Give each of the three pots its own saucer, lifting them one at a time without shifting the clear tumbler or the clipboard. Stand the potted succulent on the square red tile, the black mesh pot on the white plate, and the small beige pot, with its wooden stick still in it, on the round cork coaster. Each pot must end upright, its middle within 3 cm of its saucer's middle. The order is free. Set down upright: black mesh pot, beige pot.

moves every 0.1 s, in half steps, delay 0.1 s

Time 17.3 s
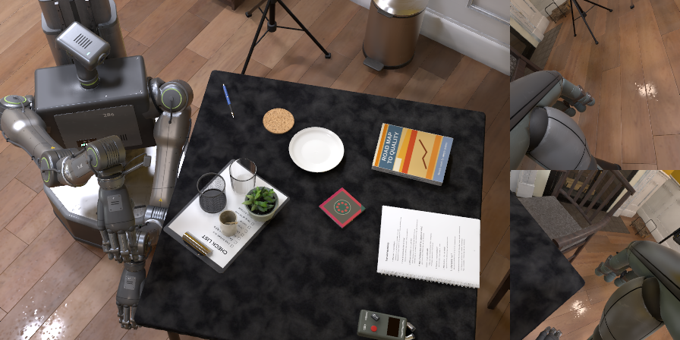C557 R419915469500600500517500401114t518487647i525624648m505625649r485625645l467623622e364922527 L400999468500600500519500598114t518513647i525376648m505376649r485375645l467377622e417999548

L467480500500520500500
L477486501
hold
hold
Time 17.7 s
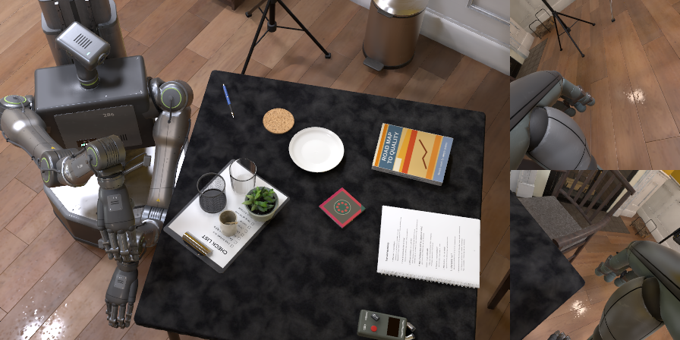C557 R418915469500600500517500401114t518487647i525624648m505625649r485625645l467623622e364922527 L394999468500600500531500595114t518513647i525376648m505376649r485375645l467377622e415999546

hold
hold
hold
hold
L499496503
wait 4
R498494501 L498492501
R498486501e499490498 L498486501e504488499
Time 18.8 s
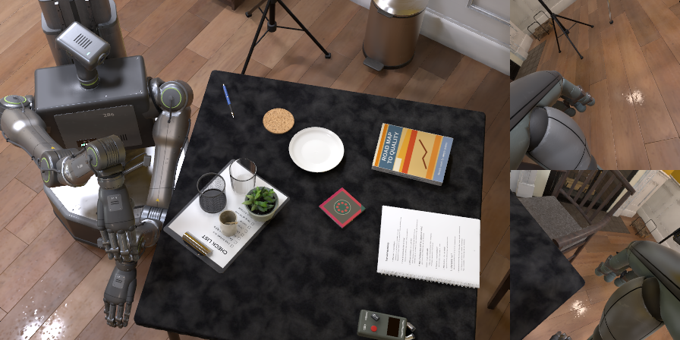C557 R418915469500600500517500401114t518487647i525624648m505625649r485625645l467623622e364922527 L393999468500600500532500595114t518513647i525376648m505376649r485375645l467377622e415999546

R498476501e499478498 L498476501e504476499
R498464504e501468497 L498464501e503466501
R498454504e499458498 L498454501e504456499
R499444503e499446503 L498444501e503448498
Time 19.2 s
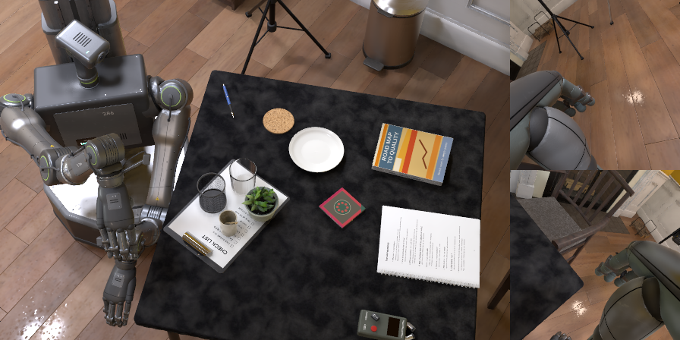C557 R418912469500600500517500401114t518487647i525624648m505625649r485625645l467623622e364919527 L393999468500600500532500595114t518513647i525376648m505376649r485375645l467377622e415999546

R499434503e499432506 L500434500e506440494
R498430501e500428507 L501430502e506436494
R498432501e499430506 L501432502e507436496
R497436502e498438501 L499436503e503440498
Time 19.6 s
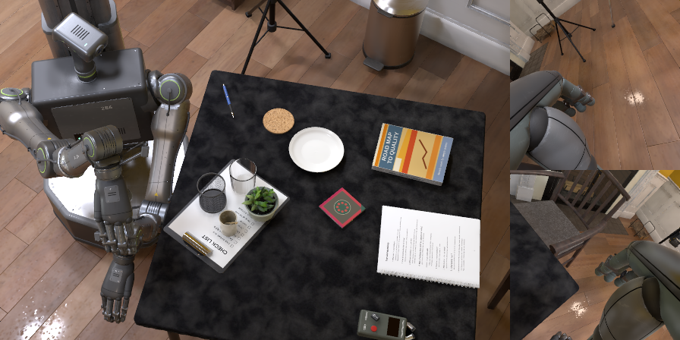C557 R419903469500600500517500401114t518487647i525624648m505625649r485625645l467623622e364910528 L393999468500600500532500595114t518513647i525376648m505376649r485375645l467377622e415999545

R497438502e500442500 L498440501e504442499
R498440504e500442500 L498440501e503442498
R499442503e500444500 L498442501e504444499
R499444503e501448497 L498444501e503444501
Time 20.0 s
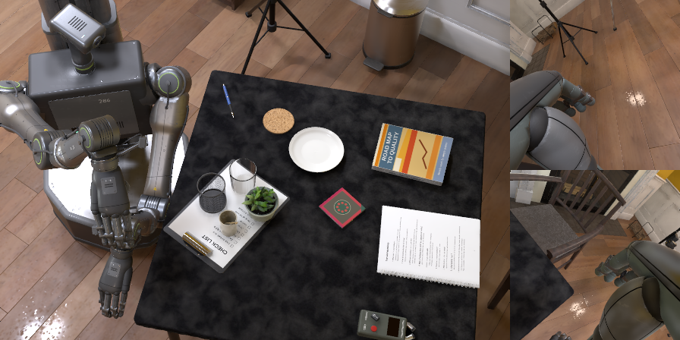C557 R418894469500600500517500401114t518487647i525624648m505625649r485625645l467623622e364900528 L393999468500600500532500595114t518513647i525376648m505376649r485375645l467377622e415999545

R498442501e501446497 L499442503e504442499
R498440501e500442500 L498438501e504440499
R497440502e500440500 L498438501e504440499
R498440504e500442500 L498440501e504442499
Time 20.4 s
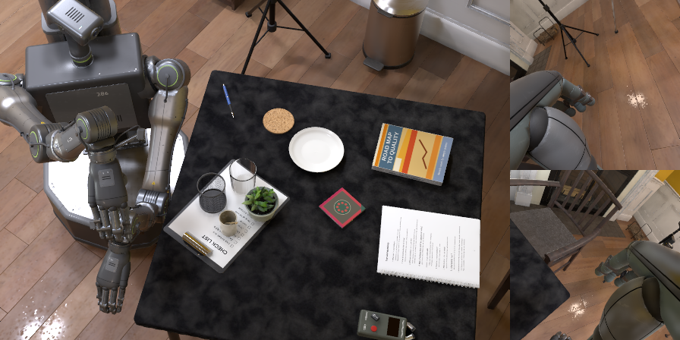C557 R419885469500600500517500401114t518487647i525624648m505625649r485625645l467623622e364891528 L393998468500600500532500595114t518513647i525376648m505376649r485375645l467377622e415999545

R498442504e499446498 L501442502e504444499
R499444503e501446497 L501444502e504444499
R499440503e500442500 L499440503e504442499
R499440503e500442500 L498440501e504442499
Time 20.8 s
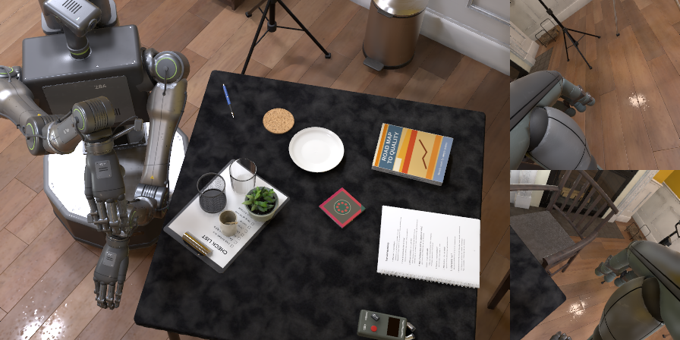C557 R418876469500600500517500401114t518487647i525624648m505625649r485625645l467623622e364883528 L393989468500600500532500595114t518513647i525376648m505376649r485375645l467377622e415998545

R498438504e500440500 L498438501e503440498
R497440502e499444498 L498440501e504442499
R497440502e499442498 L498440501e504442499
R498440501e500442500 L499440503e504442499
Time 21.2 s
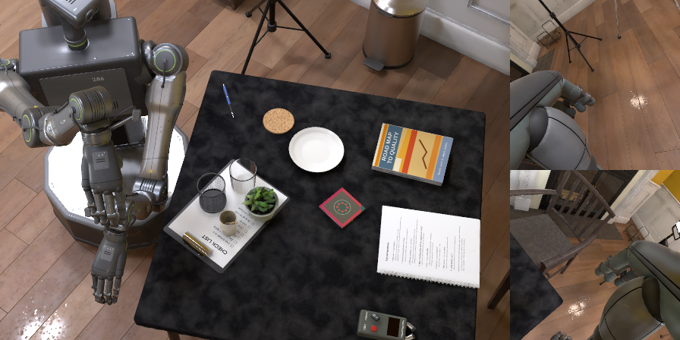C557 R419867469500600500517500401114t518487647i525624648m505625649r485625645l467623622e364873528 L393980468500600500532500595114t518513647i525376648m505376649r485375645l467377622e415989545

R499440503e500440500 L499440503e504440499
R498440504e499442498 L499440503e504440499
R498440504e500442500 L498438501e504440499
R497440502e500440500 L498438501e503440498
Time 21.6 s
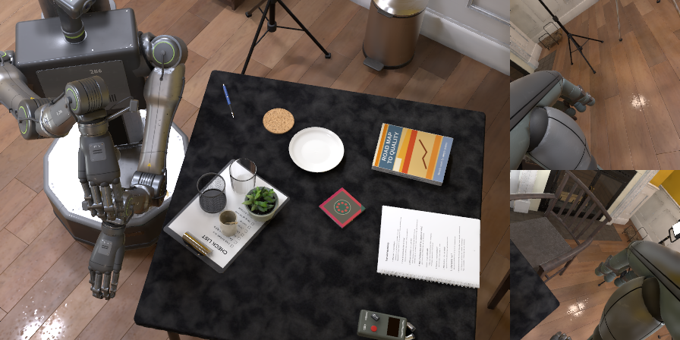C557 R419858469500600500517500401114t518487647i525624648m505625649r485625645l467623622e364864528 L393971468500600500532500595114t518513647i525376648m505376649r485375645l467377622e415980545

R498440501e500442500 L498440501e503440498
R498438504e500438500 L498438501e504440499
R498438504e500440500 L499440503e504440499
R498442504e499444498 L499440503e504442499
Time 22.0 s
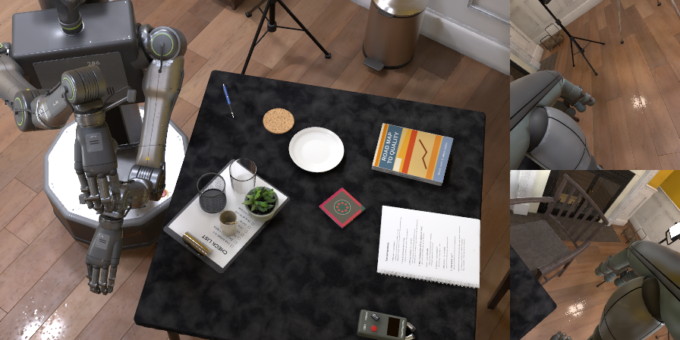C557 R419849469500600500517500401114t518487647i525624648m505625649r485625645l467623622e364855528 L393962468500600500532500595114t518513647i525376648m505376649r485375645l467377622e415971545

R498446504e499450496 L499446503e504446502
R498456501e501460490 L498454501e502450506
R498464501e502470492 L498464501e503460505
R499476503e499480496 L498476501
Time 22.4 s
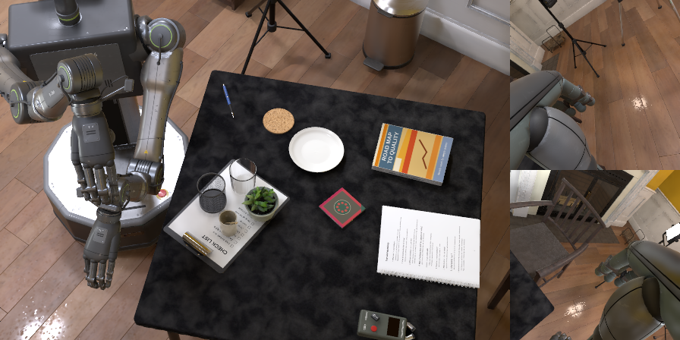C557 R418841469500600500517500401114t518487647i525624648m505625649r485625645l467623622e364847527 L393954468500600500532500595114t518513647i525376648m505376649r485375645l467377622e415963545

hold
hold
hold
hold
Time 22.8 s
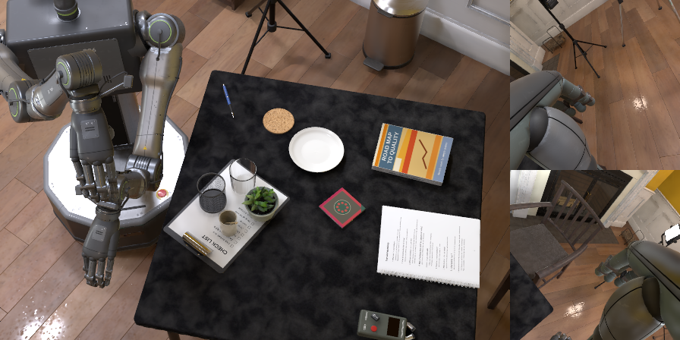C557 R419838469500600500517500401114t518487647i525624648m505625649r485625645l467623622e364845526 L393951468500600500532500595114t518513647i525376648m505376649r485375645l467377622e415960546

R497496502 L498494501
R497490502 L499490503
R497482502e500484500 L499482503e505484497
R498472504e499474498 L499472503e506472498
R498460504e501464497 L498460501e504460499
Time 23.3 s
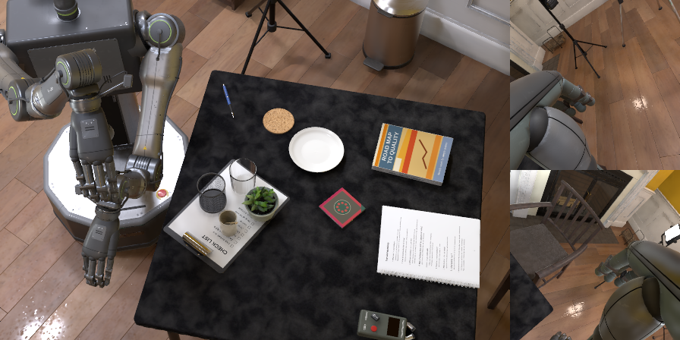C557 R419837469500600500517500401114t518487647i525624648m505625649r485625645l467623622e364844527 L393950468500600500532500595114t518513647i525376648m505376649r485375645l467377622e415959546

R498452504e499454498 L498450501e504450499
R498442504e499442503 L498440501e505442497
R498432504e500428507 L498430501e507436493
R498430504e498426508 L499430503e507436493
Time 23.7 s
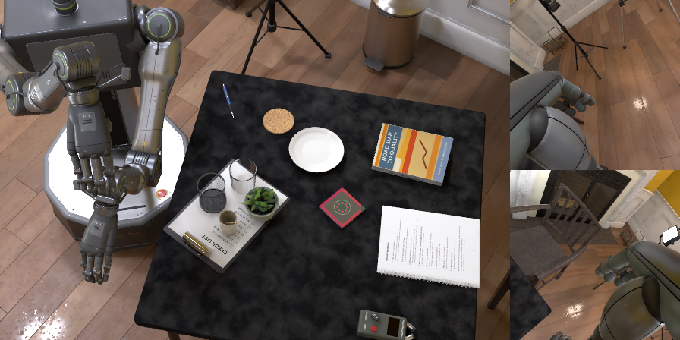C557 R419831469500600500517500401114t518487647i525624648m505625649r485625645l467623622e364838527 L393943468500600500532500595114t518513647i525376648m505376649r485375645l467377622e415952546

R498430504e498428508 L499432503e507436493
R497436502e498434504 L499436503e507440496
R497442502e500442500 L498442501e506442498
R497442502e500444500 L498442501e506442498
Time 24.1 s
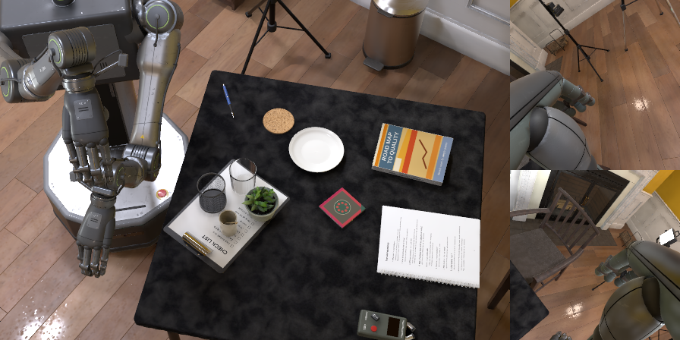C557 R419820469500600500517500401114t518487647i525624648m505625649r485625645l467623622e364827528 L393933468500600500532500595114t518513647i525376648m505376649r485375645l467377622e415942545

R498444504e499446498 L498444501e504444499
R498440504e500442500 L499440503e506442498
R498442504e500442500 L499442503e504442499
R498442504e500444500 L499442503e504442499
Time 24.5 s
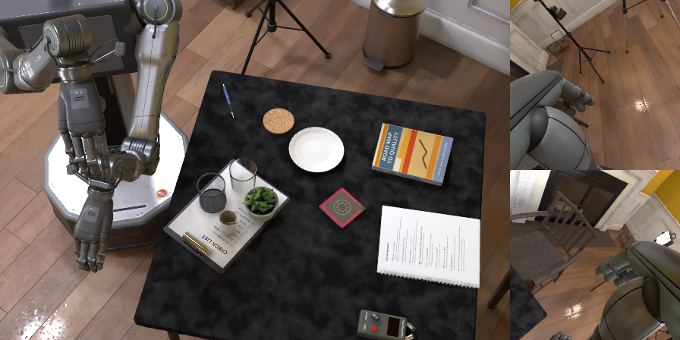C557 R419812469500600500517500401114t518487647i525624648m505625649r485625645l467623622e364818528 L393925468500600500532500595114t518513647i525376648m505376649r485375645l467377622e415934545

R498440504e500440500 L499440503e506442498
R498442504e500442500 L498440501e504440499
R498438504e499438503 L497438502e505438497
R498440504e498440501 L497440502e505440497
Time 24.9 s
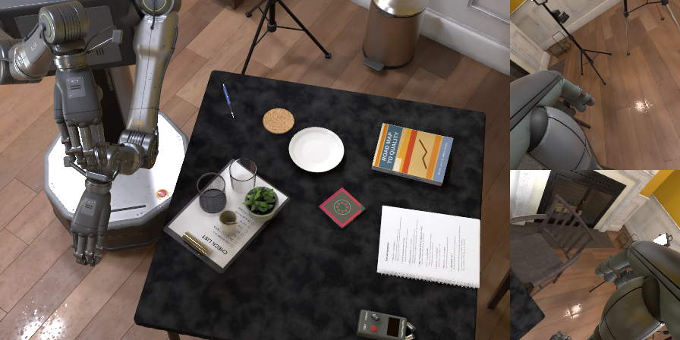C557 R419803469500600500517500401114t518487647i525624648m505625649r485625645l467623622e364809528 L393916468500600500532500595114t518513647i525376648m505376649r485375645l467377622e415925545

R497442502e500440500 L498440504e505442497
R497444502e500444500 L499442503e506444498
R497446502e499446498 L499444503e506444498
R498442504e500442500 L498442501e506442498
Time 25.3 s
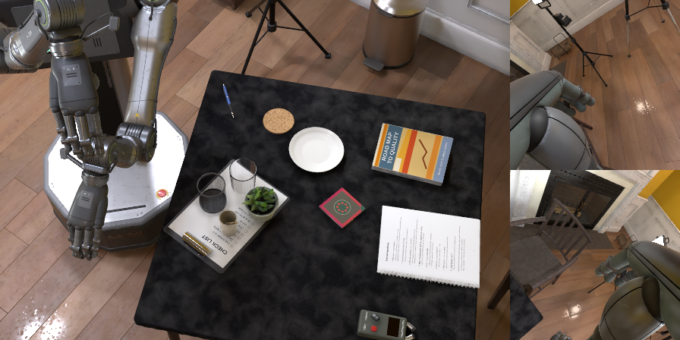C557 R419794469500600500517500401114t518487647i525624648m505625649r485625645l467623622e364800528 L393907468500600500532500595114t518513647i525376648m505376649r485375645l467377622e415916545

R498440504e500440500 L498442501e506440498
R498438504e500438500 L498440501e506440498
R498440504e500440500 L499440503e504440499
R498440504e500440500 L499438503e506440498
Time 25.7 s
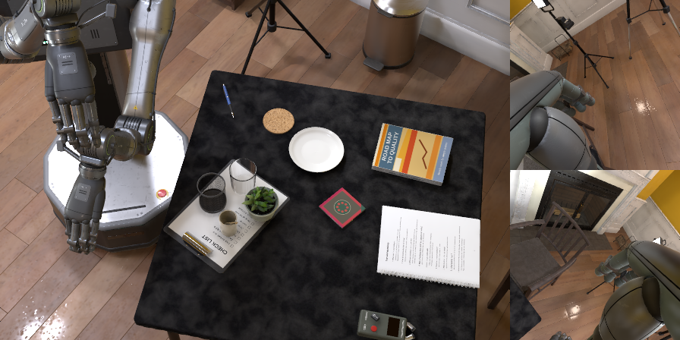C557 R419785469500600500517500401114t518487647i525624648m505625649r485625645l467623622e364791528 L393898468500600500532500595114t518513647i525376648m505376649r485375645l467377622e415907545

R498440504e500440500 L499438503e505440497
R498442504e500440500 L498440504e505440497
R498442504e500440500 L498440504e505442497
R498444504e500444500 L497444502e504442499
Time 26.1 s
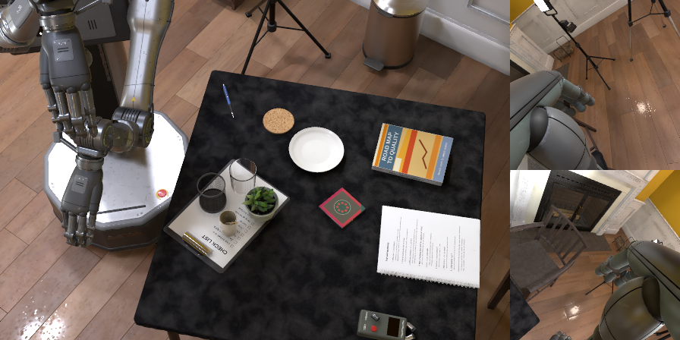C557 R419776469500600500517500401114t518487647i525624648m505625649r485625645l467623622e364782528 L393889468500600500532500595114t518513647i525376648m505376649r485375645l467377622e415898545

R498444504e499444498 L498444501e504442499
R498448504e499450496 L498448501e506444501
R498454504e499458491 L499454503e505448504
R498464504e500468493 L499464503e504460502
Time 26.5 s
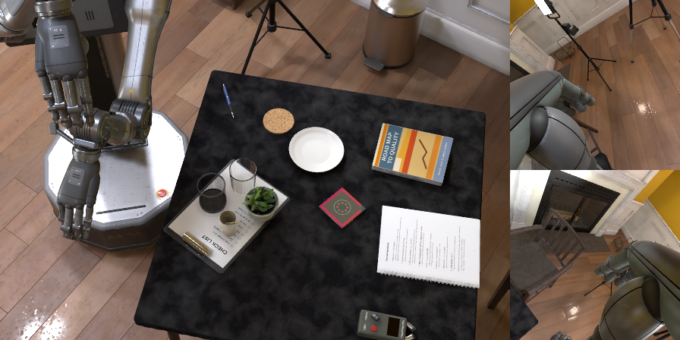C557 R419768469500600500517500401114t518487647i525624648m505625649r485625645l467623622e364774527 L393880468500600500532500595114t518513647i525376648m505376649r485375645l467377622e415890545

R498476504e499478496 L499474503e504472502
hold
hold
hold
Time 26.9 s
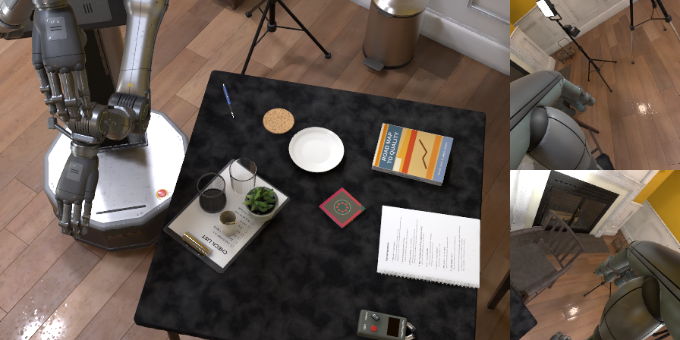C557 R419763469500600500517500401114t518487647i525624648m505625649r485625645l467623622e364771526 L393876468500600500532500595114t518513647i525376648m505376649r485375645l467377622e415885546

L497496502
hold
hold
hold
E500505
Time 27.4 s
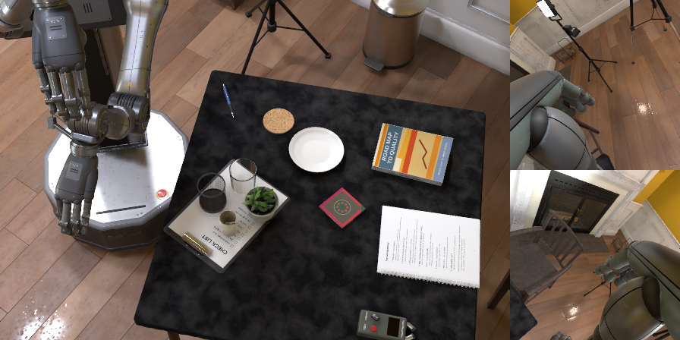C557 R419763469500600500517500401114t518487647i525624648m505625649r485625645l467623622e364770526 L393876468500600500532500595114t518513647i525376648m505376649r485375645l467377622e414884546

E501526
E502558
E504590
E505610
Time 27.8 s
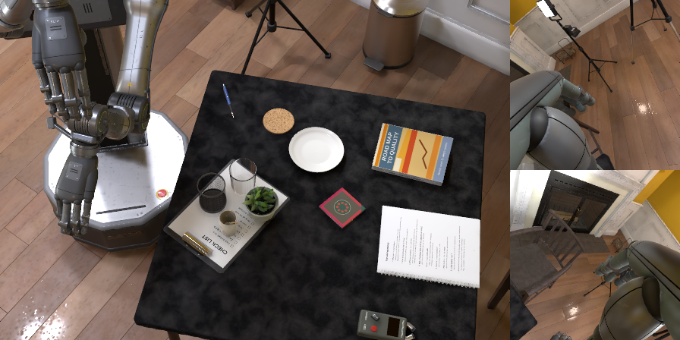C557 R419763469500600500517500401114t518487647i525624648m505625649r485625645l467623622e364770526 L393876468500600500532500595114t518513647i525376648m505376649r485375645l467377622e414884546

E505612
E504595
E503562
hold
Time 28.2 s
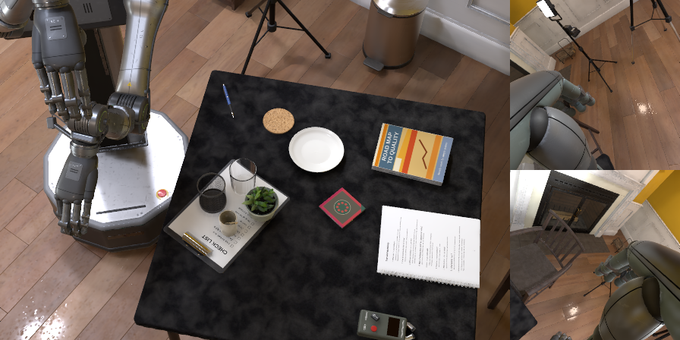C557 R419763469500600500517500401114t518487647i525624648m505625649r485625645l467623622e364770526 L393876468500600500532500595114t518513647i525376648m505376649r485375645l467377622e414884546

hold
hold
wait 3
L507500507t500499500i500501500m500501500r500501500l500501501
L515506512500502500500t500496501i500505501m500505500r500505500l500503502
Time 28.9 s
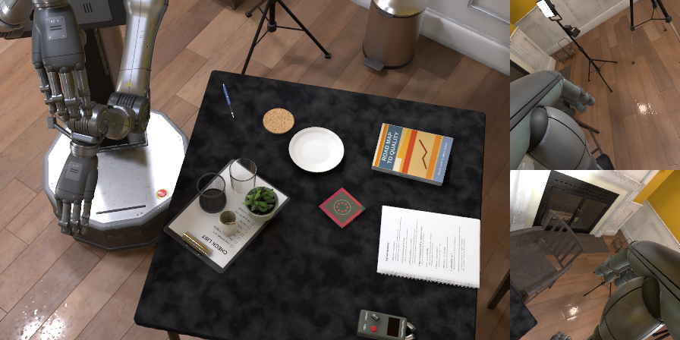C557 R419763469500600500517500401114t518487647i525624648m505625649r485625645l467623622e364770526 L393876468500600500532500595114t518513647i525376648m505376649r485375645l467377622e414884546

L527512521t500495501
R498498504 L537518529t500495501i500502500m500500501r500504500l500503502
L549526538t500491502i500503501m500500501
L561532547t500499500i500501500m500501500
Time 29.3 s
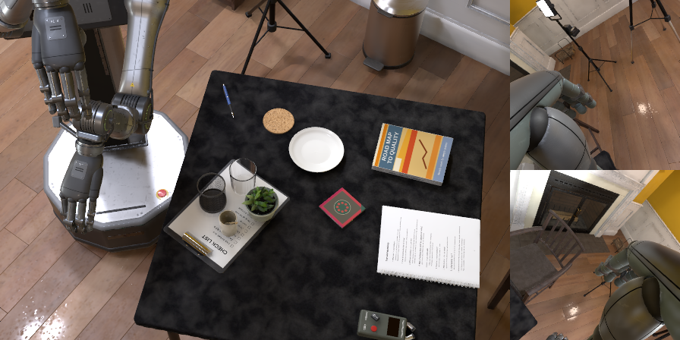C557 R419763469500600500517500401114t518487647i525624648m505625649r485625645l467623622e364770526 L396877470500600500533500595109t518507648i525381649m505379649r485380645l467381624e417887548

L574538556t500496501i500502501m500503500
L584542564t500493501i500504501m500504500
L594546569t500503499i500499499m500501499
L599550573i500498499
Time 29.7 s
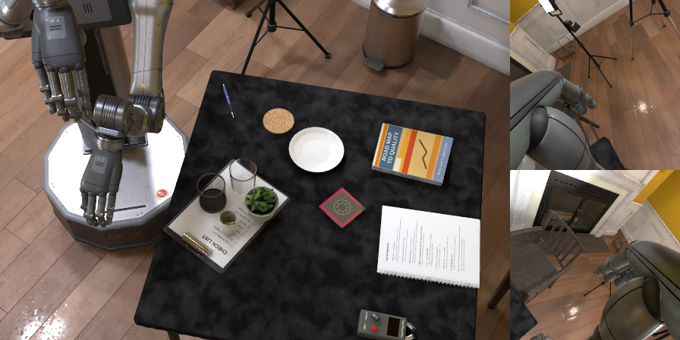C557 R419763469500600500517500401114t518487647i525624648m505625649r485625645l467623622e364770526 L407883478500600499533501595101t518501649i525383650m505381650r485381645l467382625e425894553

L601552577502502499500
L601552577
L602552576t500501500
L601552574
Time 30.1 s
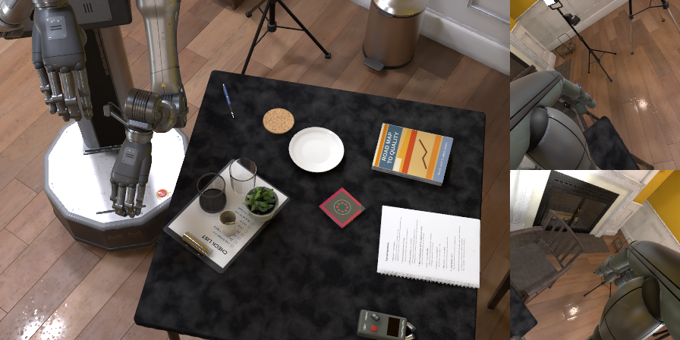C557 R419763469500600500517500401114t518487647i525624648m505625649r485625645l467623622e364770526 L423891489500600499533501594107t518507648i525381649m505381649r485381645l467382625e440903563

L600552575
L599552573501502502500
R495498503 L600552575
L600552575
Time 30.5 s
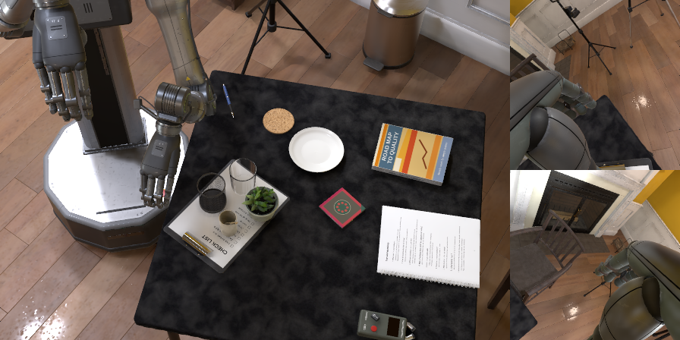C557 R419763469500600500517500401114t518487647i525624648m505625649r485625645l467623622e364770526 L439899500500600499534501594108t518507648i525381649m505381649r485381645l467382625e460909577

L596552573
L591554569
L583556559
L572554549
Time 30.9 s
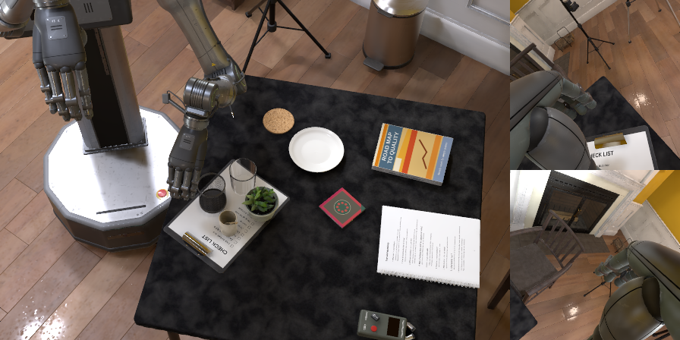C557 R419763469500600500517500401114t518487647i525624648m505625649r485625645l467623622e364770526 L454908511500600500534501594108t518507648i525381649m505381649r485381645l467382625e480909596

L559552539
L545548531
L532540522
L522532517
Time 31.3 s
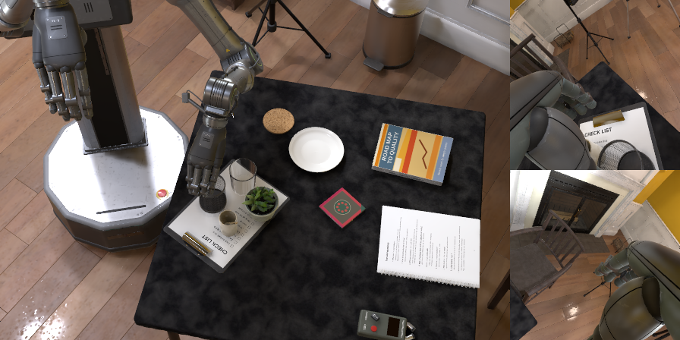C557 R419763469500600500517500401114t518487647i525624648m505625649r485625645l467623622e364770526 L465917518500600500534500594108t518507648i525381649m505381649r485381645l467382625e490908611

hold
hold
hold
hold
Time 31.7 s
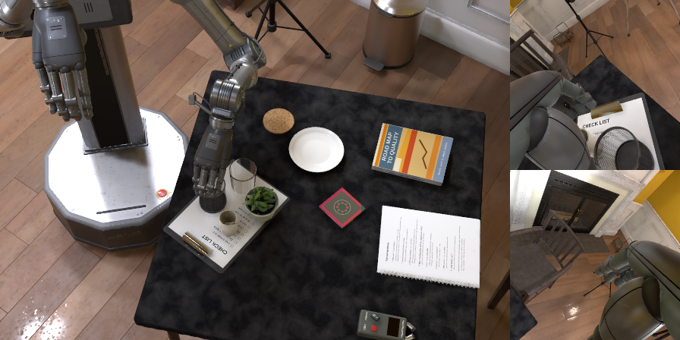C557 R419763469500600500517500401114t518487647i525624648m505625649r485625645l467623622e364770526 L468921520499600500534500594108t518507648i525381649m505381649r485381645l467382625e492908615

hold
L499506503
L499514503
L499526503
L497536502
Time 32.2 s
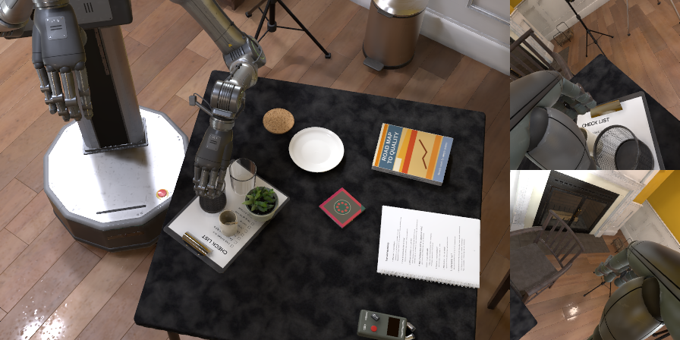C557 R419763469500600500517500401114t518487647i525624648m505625649r485625645l467623622e364770526 L468922520499600500534500594108t518507648i525381649m505381649r485381645l467382625e491908616

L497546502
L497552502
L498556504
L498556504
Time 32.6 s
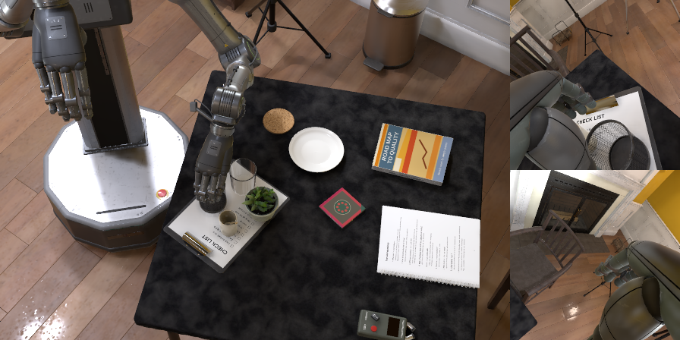C557 R419763469500600500517500401114t518487647i525624648m505625649r485625645l467623622e364770526 L468929520499600500534500594108t518507648i525381649m505381649r485381645l467382625e488911618

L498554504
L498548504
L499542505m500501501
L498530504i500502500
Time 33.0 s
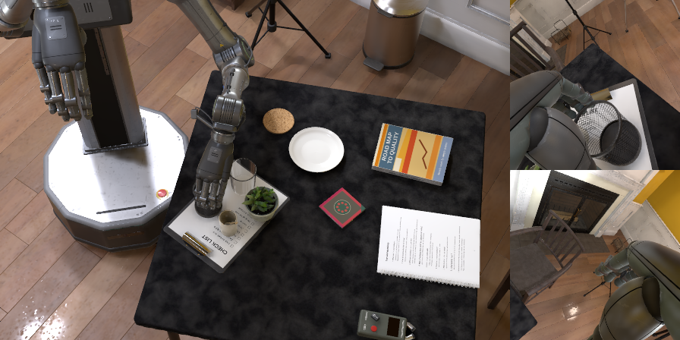C557 R419763469500600500517500401114t518487647i525624648m505625649r485625645l467623622e364770526 L468938520499600500534500594109t518507648i525380649m505381649r485381645l467382625e483914622

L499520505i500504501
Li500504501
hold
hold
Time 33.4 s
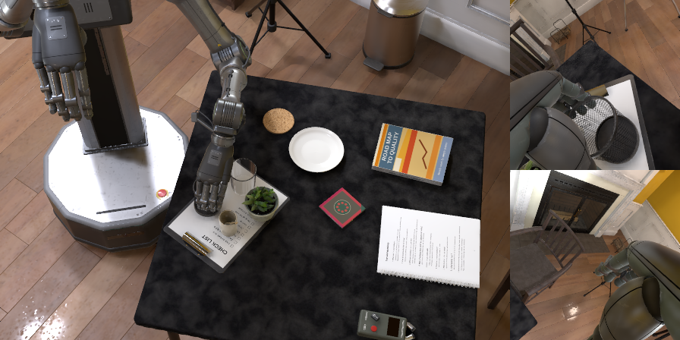C557 R419763469500600500517500401114t518487647i525624648m505625649r485625645l467623622e364770526 L468941520499600500534500594108t518507648i525381649m505382649r485381645l467382625e481915623

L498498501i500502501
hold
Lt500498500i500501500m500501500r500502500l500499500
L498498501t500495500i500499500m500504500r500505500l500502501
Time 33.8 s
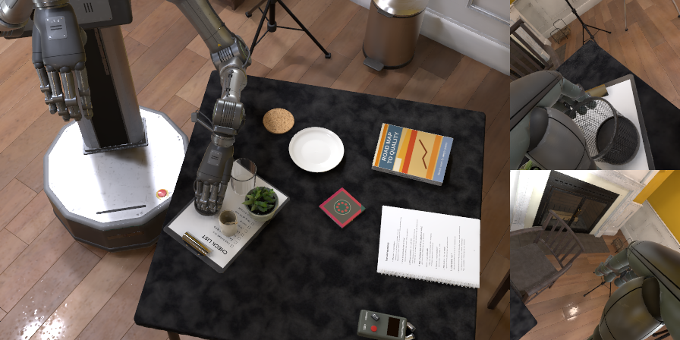C557 R419763469500600500517500401114t518487647i525624648m505625649r485625645l467623622e364770526 L468941520500600500534500594107t518507648i525383650m505382649r485381645l467381625e481915623

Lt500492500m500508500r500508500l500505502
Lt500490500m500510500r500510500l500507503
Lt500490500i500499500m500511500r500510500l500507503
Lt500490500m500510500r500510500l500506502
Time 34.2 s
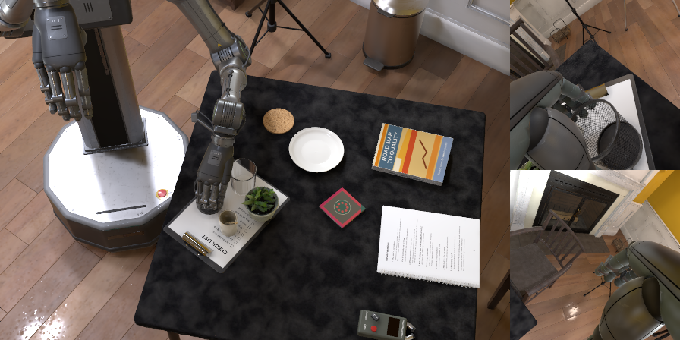C557 R419763469500600500517500401114t518487647i525624648m505625649r485625645l467623622e364770526 L468941520500600500534500594093t518497648i525381650m505391649r485391645l468391629e481915623

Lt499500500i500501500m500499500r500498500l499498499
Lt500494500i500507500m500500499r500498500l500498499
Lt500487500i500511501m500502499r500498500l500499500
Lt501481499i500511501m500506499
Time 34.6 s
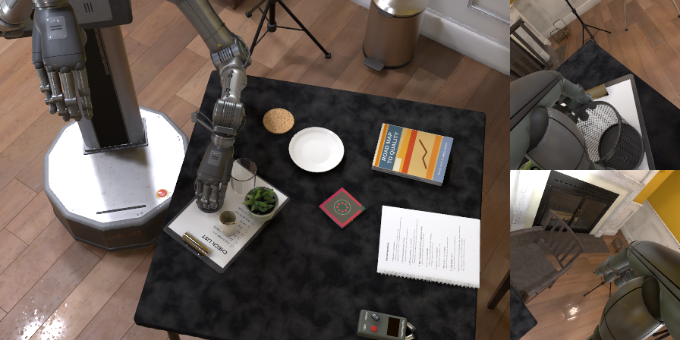C557 R419763469500600500517500401114t518487647i525624648m505625649r485625645l467623622e364770526 L468941520500600500534500594081t518490648i525386650m505395649r485393645l467391629e481915623

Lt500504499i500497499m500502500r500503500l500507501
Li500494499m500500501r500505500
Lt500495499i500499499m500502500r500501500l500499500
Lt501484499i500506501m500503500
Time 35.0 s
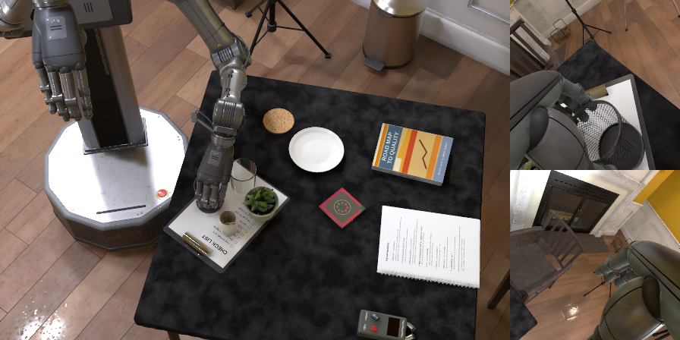C557 R419763469500600500517500401114t518487647i525624648m505625649r485625645l467623622e364770526 L468941520500600500534500594080t518489648i525386650m505396649r485397645l468398630e481915623

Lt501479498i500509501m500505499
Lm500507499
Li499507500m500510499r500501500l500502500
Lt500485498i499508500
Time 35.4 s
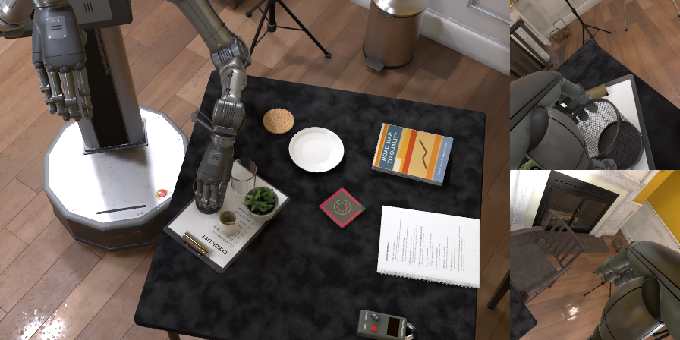C557 R419763469500600500517500401114t518487647i525624648m505625649r485625645l467623622e364770526 L468941520500600500534500594070t519481648i525391650m504395649r485396645l468393630e481915623

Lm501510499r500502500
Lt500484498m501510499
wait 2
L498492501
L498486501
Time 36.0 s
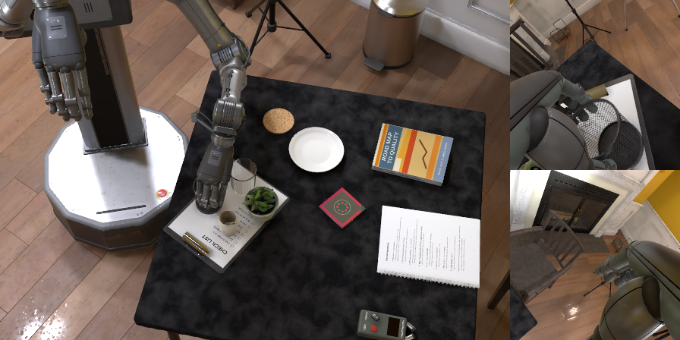C557 R419763469500600500517500401114t518487647i525624648m505625649r485625645l467623622e364770526 L468941520500600500534500594070t519481648i525391650m504396649r485398645l469399631e481915623

L498480501
L498474501
L498468501
L498462501
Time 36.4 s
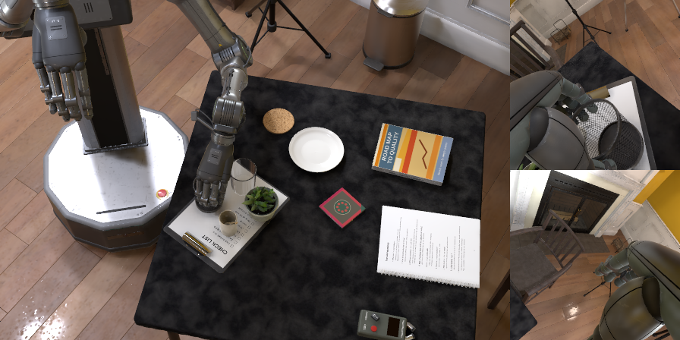C557 R419763469500600500517500401114t518487647i525624648m505625649r485625645l467623622e364770526 L468939520500600500534500594070t519482648i525391650m504396649r485398645l469399631e482914623

L498462501
L497464502
L497470502t499484498i500507501
L498476501
